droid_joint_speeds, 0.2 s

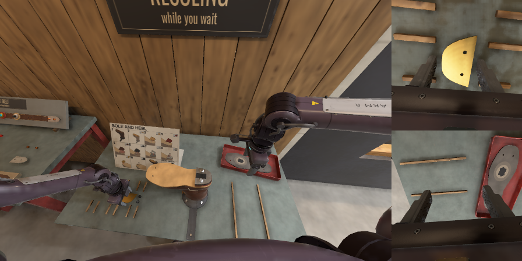R joints 122 58 -127 126 -73 8 74, 385 -242 309, 0 0 -100, 98 -17 0, 80. L joints 69 58 -122 87 -40 -9 19, 382 361 14, 0 0 -100, 99 -17 0, 62. Torso joints 849. Base. Camera 135 -5 800, 68 -5 -74, -7 -100 0

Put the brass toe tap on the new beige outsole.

[0.00, 0.00, 0.00, 0.00, 0.00, 0.00, 0.00, 0.28, -0.02, -0.02, 0.00, -0.03, 0.01, 0.01, 0.00, 0.80, 0.000, 0.000, 0.000, 0.00]
